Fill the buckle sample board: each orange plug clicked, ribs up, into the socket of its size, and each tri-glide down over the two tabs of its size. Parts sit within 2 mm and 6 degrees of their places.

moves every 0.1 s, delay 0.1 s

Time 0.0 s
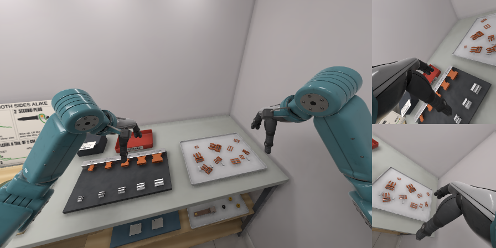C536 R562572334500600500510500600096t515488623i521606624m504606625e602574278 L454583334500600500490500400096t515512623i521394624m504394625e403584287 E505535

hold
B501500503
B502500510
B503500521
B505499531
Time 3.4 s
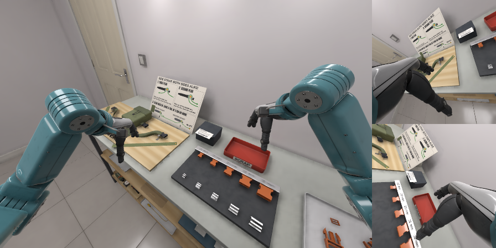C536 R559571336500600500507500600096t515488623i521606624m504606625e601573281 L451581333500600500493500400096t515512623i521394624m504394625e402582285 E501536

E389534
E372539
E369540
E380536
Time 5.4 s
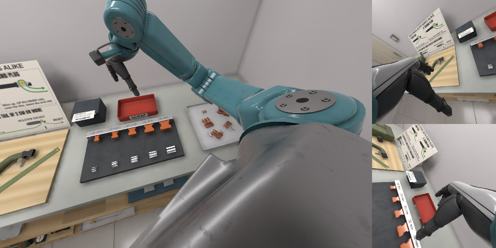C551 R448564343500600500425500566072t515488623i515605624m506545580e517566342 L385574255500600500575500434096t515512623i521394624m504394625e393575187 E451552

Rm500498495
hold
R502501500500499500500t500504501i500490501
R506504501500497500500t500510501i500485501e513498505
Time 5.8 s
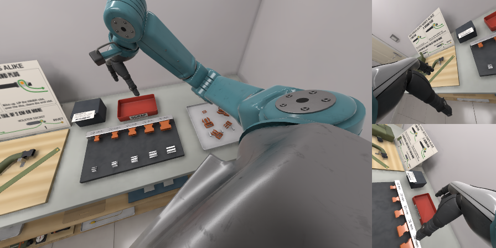C551 R449564343500600500425500566070t515488623i515603624m506543575e517566343 L385574255500600500575500434096t515512623i521394624m504394625e393575187 E451552

R512509502500495500500t500511501i500484496e527496509
R520515502500493500500t500512500i500486489
R526520502500490500500t500510495i501488483e543507503
R529524502500488500500t500512488i500496492
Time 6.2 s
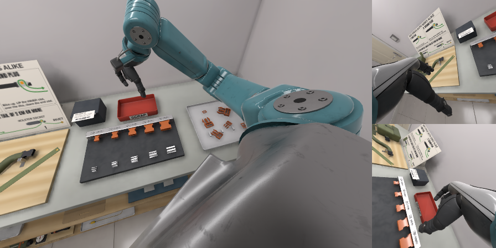C551 R457570344500600501418500557044t515503624i516581614m506543575e532566345 L385574255500600500575500434096t515512623i521394624m504394625e393575187 E451552

R531525502499487500500t500512483i500497493
R533526502499487500500t501511495i500495498m500500499
R534527501500487500500t499497502i500499498
R534526501500487500500t500501497i500501499
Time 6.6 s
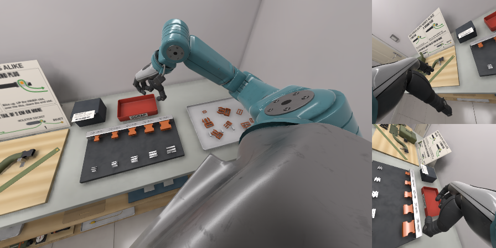C551 R471581344500600500409500540030t516515614i516576608m506543574e556568342 L385574255500600500575500434096t515512623i521394624m504394625e393575187 E451552

R533524502499487500500t500500494i500502499
R532524503499487500500
R531524503500488499500t500501497e540490481
R531525502500488499500e531508475
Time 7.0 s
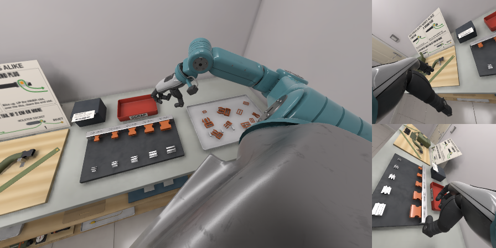C551 R484592345500600500402500522030t516515608i516578608m506543574e578562335 L385574255500600500575500434096t515512623i521394624m504394625e393575187 E451552

R533527502500487500500
R535527503500487500500
R534525503500487499500
R531522503500488499500
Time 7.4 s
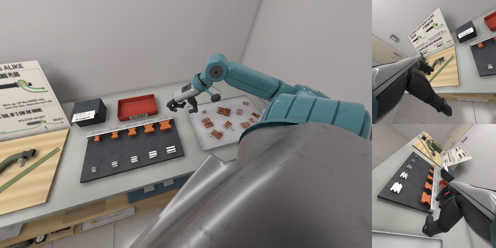C551 R499603346499600500400499503030t516516607i516578608m506543574e588569322 L385574255500600500575500434096t515512623i521394624m504394625e393575187 E451552

R526519503500489499500
R520516502500492499500
R514512501500494499500
R508506501
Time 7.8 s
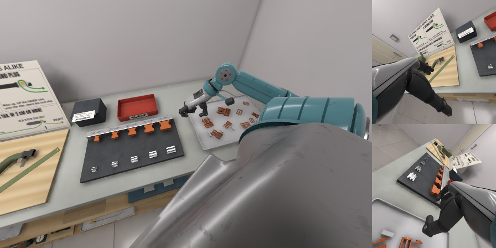C551 R508610347499600500401499490030t516516607i516578608m506543574e591572316 L385574255500600500575500434096t515512623i521394624m504394625e393575187 E451552

hold
hold
hold
R505501502500499500500t499495506i499505507
R512502504500498500500
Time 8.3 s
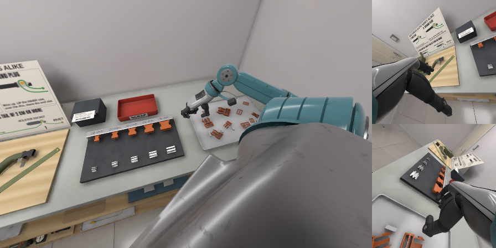C551 R509610348500600500401500489030t516516607i516578608m506543574e591572315 L385574255500600500575500434096t515512623i521394624m504394625e393575187 E451552

R520503507500497500500
R526503509500496500500t500498502
R531505512500495499500t500499501i500500501
R533506514500495499500
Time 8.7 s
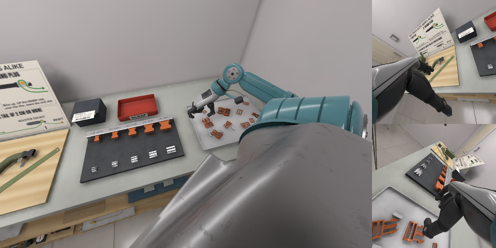C551 R518612351499600500401499484038t515511613i515583614m506543574e594573311 L385574255500600500575500434096t515512623i521394624m504394625e393575187 E451552

R533504513500495500500
R530501512500496500500
R522501509500497499500
R514501506500498499500
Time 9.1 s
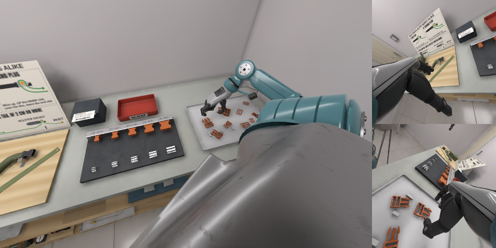C551 R532613356499600500403499477038t515510614i515583615m506543574e595573308 L385574255500600500575500434096t515512623i521394624m504394625e393575187 E451552

R507501503
hold
hold
hold
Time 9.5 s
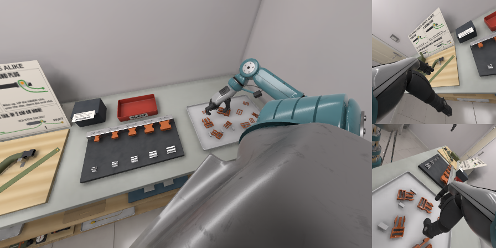C551 R534613357500600500403500476038t515510614i515583615m506543574e596573308 L385574255500600500575500434096t515512623i521394624m504394625e393575187 E451552

R503500502500497500500t500504495i500497495
R507501504500494500500t500507499i501494499m500500499
R512503506500491500500t500502497i500498497m500500501
R517504508500488500500t500503500i500496500m500501500
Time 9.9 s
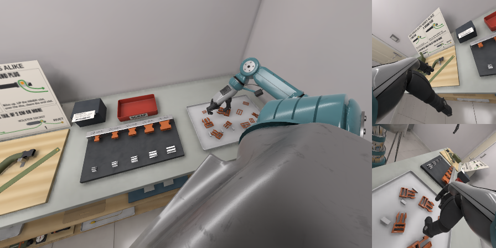C551 R537614359500600500405500468031t515515612i515579613m506543574e595571310 L385574255500600500575500434096t515512623i521394624m504394625e393575187 E451552

R521504510501485500500t500509498i501491497m500500498
R522505512500483500500t500499500i500501500m500501500
R523505512500483499500t501504499i501497498m500500499
R523505512500483499500t501495498i500505498m500500502
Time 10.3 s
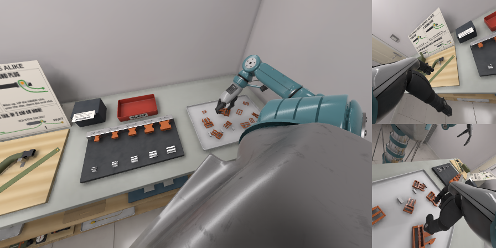C551 R547616364500600500415500447027t515518610i516576611m506544573e594568316 L385574255500600500575500434096t515512623i521394624m504394625e393575187 E451552

R523505511500483500500t500500499i500499499m500499500
R522505511500483500500t500504499i500496499m500500497
R523504511501483499500t500498499i500502499m500500501
R523504511501483499500m500500501e494479518
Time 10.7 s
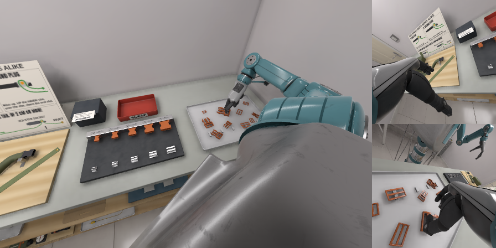C551 R557618368499600500432499427024t516519609i516574609m506544572e591562323 L385574255500600500575500434096t515512623i521394624m504394625e393575187 E451552

R523504512500483499500e492474520
R522504512500483500500
R520504511500484500500t500499500
R517504510501487500500
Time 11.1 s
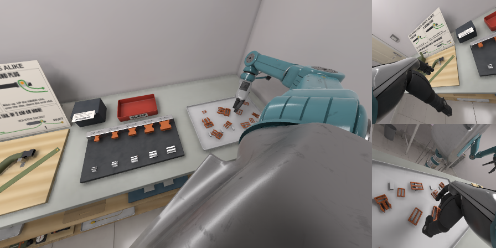C551 R566620373499600499452499412031t516515608i516579609m506543574e586554331 L385574255500600500575500434096t515512623i521394624m504394625e393575187 E451552

R513502507501490499500
R509502505500493499500
R504501502500496499500
hold
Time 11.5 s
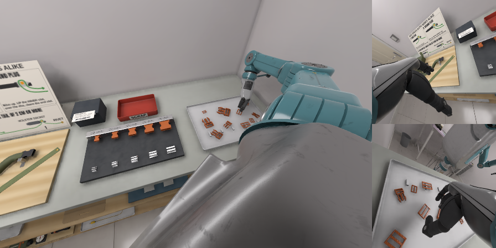C551 R570621375500600500462500408031t516515608i516579609m506543574e583554334 L385574255500600500575500434096t515512623i521394624m504394625e393575187 E451552

R500500500
hold
hold
R500502500500501500500
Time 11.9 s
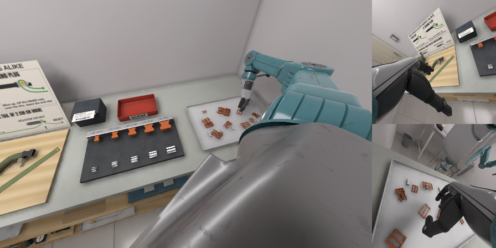C551 R570621375500600500462500407031t516515608i516579609m506543574e583554334 L385574255500600500575500434096t515512623i521394624m504394625e393575187 E451552

R500505500500502500500t500502500i500498500
R499508499500504500500t500501499i500499499
R498511499500505500500t500502500i500498500
R498512498500506500500t500504500i500496499m500500497
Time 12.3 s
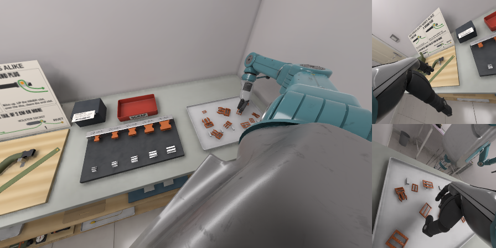C551 R570624375500600500457500410029t516516608i516577608m506543574e583556333 L385574255500600500575500434096t515512623i521394624m504394625e393575187 E451552

R498511498500506500500t500506499i501494498
R499509499500504500500t500499499i500502499m500500501
R499506499500503500500
R499503500
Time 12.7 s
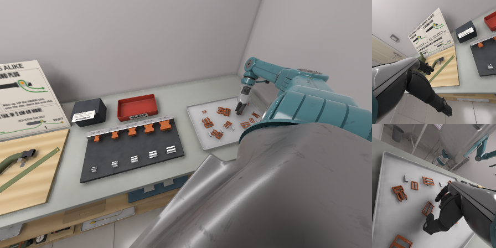C551 R569628375500600500451500413027t516518607i516576607m506543573e583559332 L385574255500600500575500434096t515512623i521394624m504394625e393575187 E451552

R500501500
hold
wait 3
R500501500
R500502500
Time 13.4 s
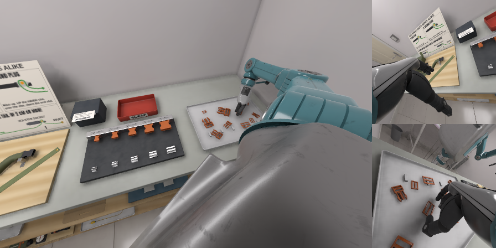C551 R569628375500600500451500413030t516516607i516578607m506543574e583559332 L385574255500600500575500434096t515512623i521394624m504394625e393575187 E451552

R500503500
R500504501
R499504501
R499503500
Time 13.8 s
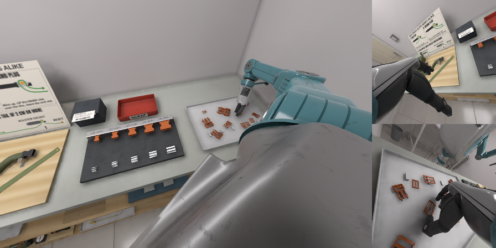C551 R569630375500600500451500413030t516516607i516578607m506543574e582560333 L385574255500600500575500434096t515512623i521394624m504394625e393575187 E451552

hold
R501501499
hold
hold
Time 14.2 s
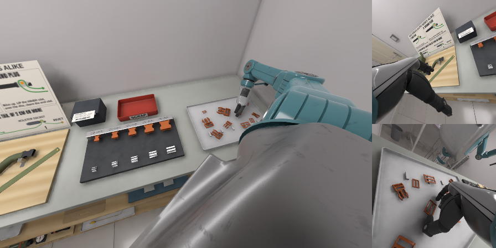C551 R569630375500600500451500413030t516516607i516578607m506543574e582560333 L385574255500600500575500434096t515512623i521394624m504394625e393575187 E451552

hold
R500501500
R500503500
hold
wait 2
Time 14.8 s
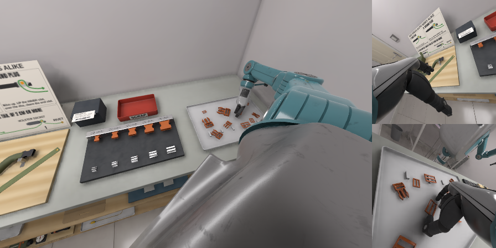C551 R569631375500600500451500413030t516516607i516578607m506543574e581561333 L385574255500600500575500434096t515512623i521394624m504394625e393575187 E451552

hold
hold
R500502500
R500504500
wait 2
Rt499499500
Ri500499501
hold
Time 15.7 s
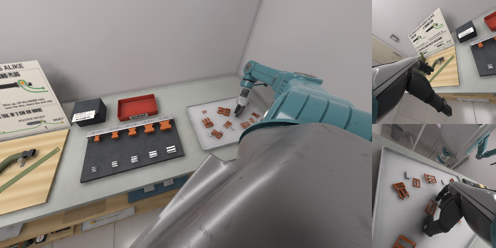C551 R569631375500600500451500413029t516516607i516578607m506543574e581561333 L385574255500600500575500434096t515512623i521394624m504394625e393575187 E451552

hold
R500503500t500505500i500495501
R500502500
Ri501495500
Rt501503499i501495500
R500502500i501495500
Rt501502500i500495501
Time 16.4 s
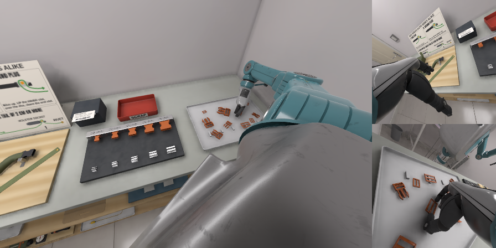C551 R569631375500600500451500413021t516521606i517572607m506543574e581561333 L385574255500600500575500434096t515512623i521394624m504394625e393575187 E451552

Rt500499500i500499500
Rt500501499i500498499m500500497
Rt500502499
Rt500504499i500497499m500500497
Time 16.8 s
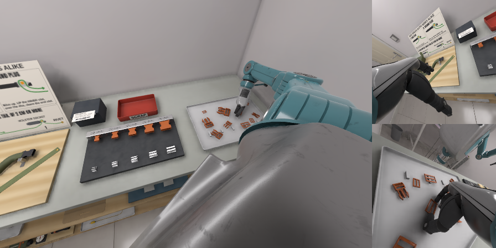C551 R569631375500600500451500413021t517521606i517571607m506543572e581561333 L385574255500600500575500434096t515512623i521394624m504394625e393575187 E451552

Rm500500497
Rm500500497
Ri501496500m500500497
Rm500500497
hold
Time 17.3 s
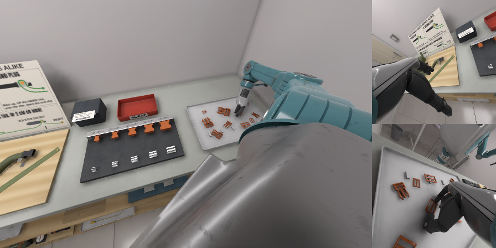C551 R569631375500600500451500413020t517522606i517571607m506544568e581561333 L385574255500600500575500434096t515512623i521394624m504394625e393575187 E451552

R500500500m500500497
R500498500
R500496500
R500493500
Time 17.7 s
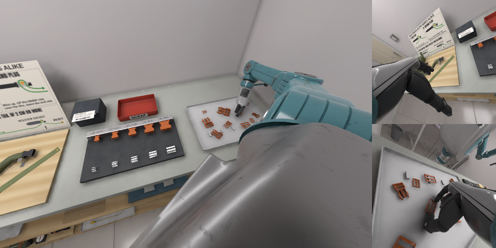C551 R569630375500600500451500413020t517522606i517571608m506544565e582560332 L385574255500600500575500434096t515512623i521394624m504394625e393575187 E451552

R500492500
R500492500e504491501
R500492500
R500491500
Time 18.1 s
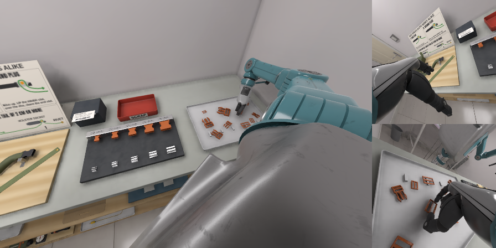C551 R569627375500600500451500413020t517522606i517571608m506544565e583557333 L385574255500600500575500434096t515512623i521394624m504394625e393576187 E451552

R499491500
R500493500
R500495500
R500496499
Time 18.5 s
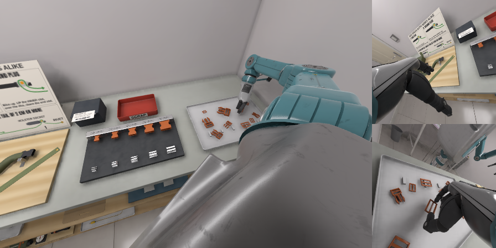C551 R569624375500600500451500413020t517522606i517571608m506544565e585555332 L385574255500600500575500434096t515512623i521394624m504394625e393575187 E451552

hold
R500499500
hold
hold
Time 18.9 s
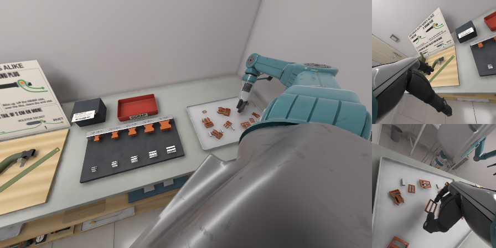C551 R569623374500600500451500413020t517522606i517571608m506544565e585554332 L385574255500600500575500434096t515512623i521394624m504394625e393575187 E451552

R497497497500501500500
R493493493500503500500
R487489489500505500500
R482488486500506501500e514500486
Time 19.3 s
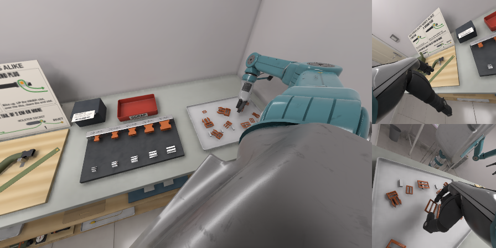C551 R567621372500600500448500414020t517522606i517571608m506544565e589553329 L385574255500600500575500434096t515512623i521394624m504394625e393575187 E451552

R478489484500507501500
R476492482500508500500
R475495481499508500500
R473496481499508501500
